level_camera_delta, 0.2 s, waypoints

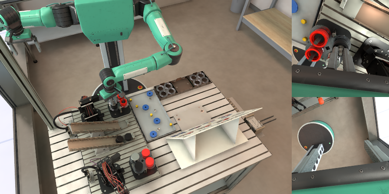R -644 757 922, -1 100 1, -98 -1 -21, 110. L -198 990 747, 0 100 1, -78 1 -62, 12. Base. Camera 1926, -1 78 62, 100 1 0

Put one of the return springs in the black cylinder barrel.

R500500500 L499504500500500500498 B500500500
